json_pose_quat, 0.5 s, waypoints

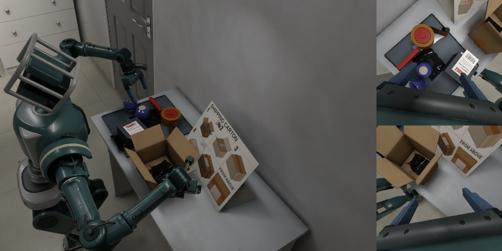R 412 -411 259, 25 39 -88, 84 -54 0, 110. L 461 231 216, 24 -29 -93, -76 -65 1, 106. Base. Camera 65 -1091 1327, 33 64 -70, 91 -41 5
{"right": {"position": [0.412, -0.411, 0.259], "rotation": [0.115, -0.852, -0.464, -0.212], "gripper": 0.110}, "left": {"position": [0.461, 0.231, 0.216], "rotation": [0.082, 0.893, -0.408, 0.172], "gripper": 0.106}, "base": [0.000, 0.000, 0.000]}

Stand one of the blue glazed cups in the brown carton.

{"left": {"position": [0.466, 0.319, 0.142], "rotation": [0.108, 0.843, -0.492, 0.189]}}
